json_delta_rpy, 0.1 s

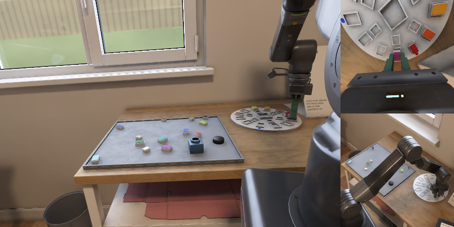R 657 -88 37, 0 0 -100, 96 -27 0, 18. Base. Camera -145 159 312, 91 27 -32, 26 -96 -7

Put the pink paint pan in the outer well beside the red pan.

{"arm": {"position": {"x": 0.4, "y": 0.0, "z": -1.3}, "grip": 0.12}}
